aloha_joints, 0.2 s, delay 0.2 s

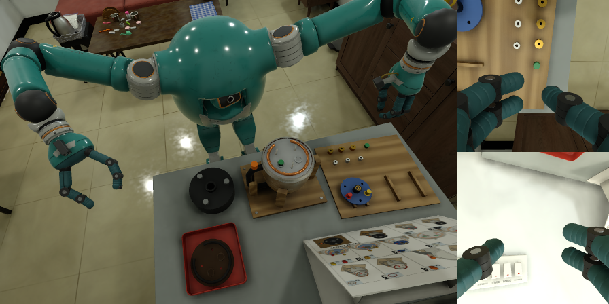R joints 103 131 -60 129 119 -36 -89, 478 -323 322, 75 39 -53, -46 89 0, 50, tips 0 -34 146, 12 33 147, -12 33 147. L joints 125 117 -77 114 -67 104 -155, 370 433 238, -1 0 -100, -100 5 1, 15, tips 0 16 145, 12 -16 147, -12 -16 147. Torso joints 376. Base. Camera 745 -34 784, -54 1 -84, 19 97 -11
[2.184, 2.037, -1.339, 1.991, -1.168, 1.823, -2.698, 0.12, 0.000, 0.016, 0.145, 0.012, -0.016, 0.147, -0.012, -0.016, 0.147, 1.795, 2.291, -1.039, 2.260, 2.083, -0.624, -1.559, 0.40, 0.000, -0.034, 0.146, 0.012, 0.033, 0.147, -0.012, 0.033, 0.147, 0.376, 0.000, 0.000, 0.000]

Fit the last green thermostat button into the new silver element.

[2.059, 2.148, -1.570, 2.058, -1.310, 1.521, -2.714, 0.12, 0.000, 0.016, 0.145, 0.012, -0.016, 0.147, -0.012, -0.015, 0.146, 1.793, 2.290, -1.037, 2.259, 2.081, -0.625, -1.556, 0.39, 0.000, -0.034, 0.146, 0.012, 0.033, 0.147, -0.012, 0.033, 0.147, 0.376, 0.000, 0.000, 0.000]
